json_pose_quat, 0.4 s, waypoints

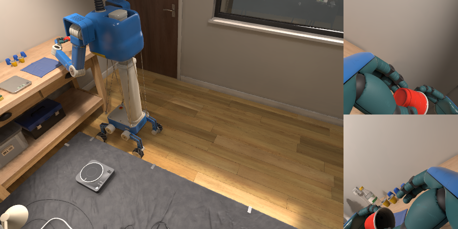R 569 -86 313, 0 100 -8, 100 0 0, 59, tips 15 11 124, 21 84 126, 4 85 125. L 569 -4 310, -1 -100 -7, -100 1 0, 31, tips 15 -23 125, 21 -68 125, 4 -69 125. Base. Camera -1186 1266 1169, 33 -65 -68, -89 -45 0
{"right": {"position": [0.569, -0.086, 0.313], "rotation": [0.480, -0.518, -0.519, -0.481], "gripper": 0.059, "thumb": [0.015, 0.011, 0.124], "index": [0.021, 0.084, 0.126], "middle": [0.004, 0.085, 0.125]}, "left": {"position": [0.569, -0.004, 0.310], "rotation": [0.484, 0.517, -0.519, 0.479], "gripper": 0.031, "thumb": [0.015, -0.023, 0.125], "index": [0.021, -0.068, 0.125], "middle": [0.004, -0.069, 0.125]}, "base": [0.000, 0.000, 0.000]}

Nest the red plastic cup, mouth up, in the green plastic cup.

{"right": {"position": [0.570, -0.049, 0.313], "rotation": [0.497, -0.503, -0.499, -0.501], "gripper": 0.061, "thumb": [0.015, 0.009, 0.124], "index": [0.021, 0.084, 0.125], "middle": [0.004, 0.084, 0.125]}, "left": {"position": [0.570, -0.007, 0.310], "rotation": [0.502, 0.500, -0.501, 0.497], "gripper": 0.016, "thumb": [0.016, -0.028, 0.124], "index": [0.021, -0.065, 0.124], "middle": [0.004, -0.066, 0.125]}}
